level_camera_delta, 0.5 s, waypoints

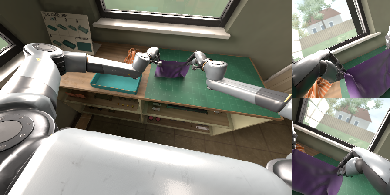R 278 442 520, -24 85 47, 15 -45 88, 0, tips 15 39 125, 24 52 125, 6 52 127, -13 48 121. L 79 444 554, 39 85 37, -15 45 -88, 0, tips 14 -39 124, 24 -49 125, 6 -50 125, -13 -47 121. Base. Head 10 60. Camera 1415, 0 87 50, 100 0 0

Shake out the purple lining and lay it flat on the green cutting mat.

R495529469503500499500t503523492i499490496m500492496r500500500 L494528469503500501500t504483494i499510496m500505497r500500500 B500500500 E499500
